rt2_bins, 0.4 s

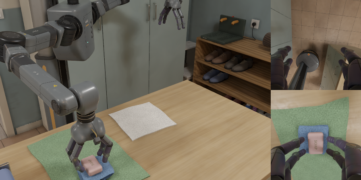R 350 -795 67, 0 0 -100, -77 -64 0, 67, tips 22 -44 176, 22 43 176, -22 43 176, -22 -43 176. L 586 391 258, 0 0 -100, 76 -65 0, 151, tips 22 88 176, 22 -88 176, -22 -88 176, -22 88 176. Camera 627 -1550 759, -13 88 -46, 99 15 -1

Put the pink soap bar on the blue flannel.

0 96 134 181 128 128 128 141 128 128 128 128 128 128 128 128 128 128 128 128 128 128 128 128 128 128 0 128 128 128 128 128 128 128 128 128 128 128 128
